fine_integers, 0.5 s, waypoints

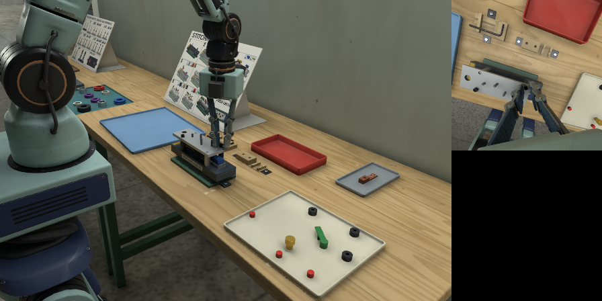R 438 22 106, 0 0 -100, 56 -83 0, 17. Base. Camera -107 -693 522, 55 71 -45, 79 -61 1
43778,2211,10571,30028,9163,24,1670,0,0,0

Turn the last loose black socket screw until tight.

43567,2380,10530,28626,12877,19,0,-38,-43,3
